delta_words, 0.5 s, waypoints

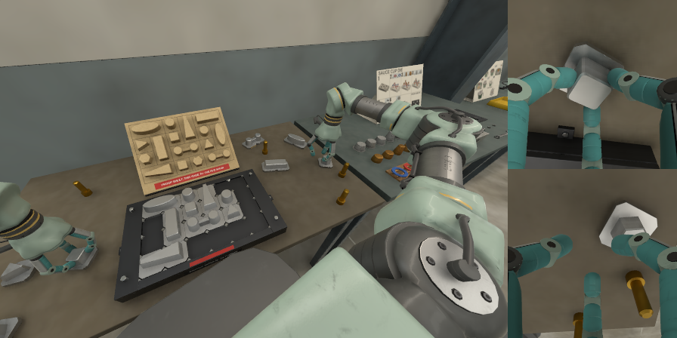R 287 453 570, 0 100 -1, 97 0 -23, 41, tips 0 -29 146, 24 14 146, -24 14 147. L -486 489 177, 0 100 0, -90 0 44, 33, tips 0 24 146, 21 -12 146, -21 -13 146. Base. Camera 492, 0 69 73, 100 0 0

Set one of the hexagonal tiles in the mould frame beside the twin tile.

R right 44 down 1 away 16 ccw 4 open 1t500500500i500500500m500500500 L right 67 up 66 away 5 ccw 4 close 15t500472485i467518477m533520476 B500500500
